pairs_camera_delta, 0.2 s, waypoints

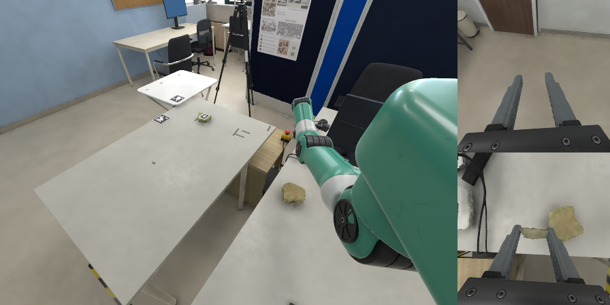R 349 20 815, 29 81 51, -60 56 -56, 43. L -242 840 -317, -25 97 -5, -94 -23 23, 37. Base. Head -86 45. Camera 787, 0 -71 -71

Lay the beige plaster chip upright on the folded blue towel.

R: position x=+0 y=+1 z=+0 rotation rx=+0.1 ry=+0.0 rz=+0.0 grip=-5 | L: position x=+0 y=+0 z=-1 | base forward=-15 left=+23 turn_left=-2.0
